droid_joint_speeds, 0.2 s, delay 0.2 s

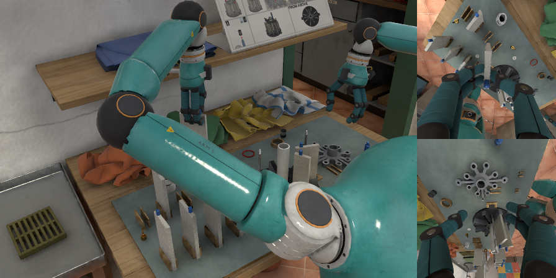R joints 98 94 -48 117 118 -90 -127, 428 -251 188, 0 26 -97, -100 0 0, 69, tips 0 -44 146, 12 42 147, -12 43 146. L joints 146 73 -86 96 -59 104 8, 474 201 305, 1 0 -100, 67 -75 0, 4, tips 0 12 145, 12 -9 146, -12 -9 147. Torso joints 379. Base. Camera -257 574 753, 74 -41 -53, -51 -86 -6

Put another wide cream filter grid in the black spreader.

[-0.02, 0.00, -0.01, 0.01, -0.01, 0.02, -0.01, 0.45, 0.000, 0.000, 0.000, 0.000, 0.000, 0.000, 0.000, 0.000, 0.000, 0.19, -0.02, -0.15, 0.25, 0.14, -0.14, 0.91, 1.00, 0.000, 0.000, 0.000, 0.000, 0.000, 0.000, 0.000, 0.000, 0.000, 0.006, 0.000, 0.000, 0.00]
